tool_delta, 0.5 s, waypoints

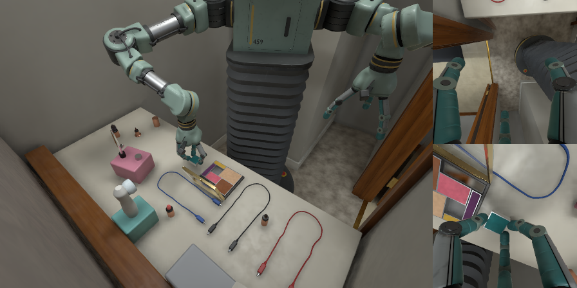R -113 601 577, 0 100 0, -77 0 63, 30, tips 0 -42 147, 12 7 146, -12 7 147. L 396 392 516, 0 100 0, -98 0 22, 142, tips 0 82 147, 71 -41 147, -71 -41 147. Base. Camera 652, -2 68 73, 100 3 0

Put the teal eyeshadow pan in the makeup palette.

R471428508500499501497t500503500i500498500m500499500 L500500500500500500500 B500500500
